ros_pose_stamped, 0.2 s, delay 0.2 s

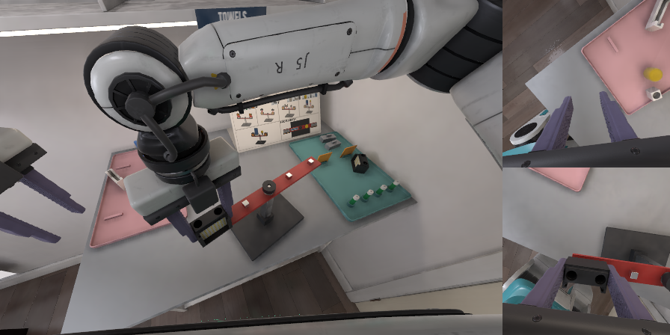R 291 67 1045, 0 0 -100, 56 -83 1, 65. L 300 340 1057, 0 0 -100, 98 -19 0, 45. Base. Head -3 48. Camera 149 -5 1355, 67 -3 -74, -5 -100 0
right_pose: {position: {x: 0.2908, y: 0.0671, z: 1.0445}, orientation: {x: 0.957, y: 0.291, z: 0.001, w: 0.003}}
right_gripper: {position: 0.0654}
left_pose: {position: {x: 0.3001, y: 0.3395, z: 1.0568}, orientation: {x: -0.770, y: -0.638, z: 0.000, w: 0.000}}
left_gripper: {position: 0.0455}
base: {forward: 0.0000, left: 0.0000, turn_left: 0.000}
head: {pan: -0.051, tilt: 0.838}

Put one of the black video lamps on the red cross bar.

right_pose: {position: {x: 0.2909, y: 0.0669, z: 1.0415}, orientation: {x: 0.956, y: 0.292, z: 0.000, w: 0.000}}
right_gripper: {position: 0.0554}
left_pose: {position: {x: 0.2998, y: 0.3403, z: 1.0566}, orientation: {x: -0.770, y: -0.638, z: 0.000, w: 0.000}}
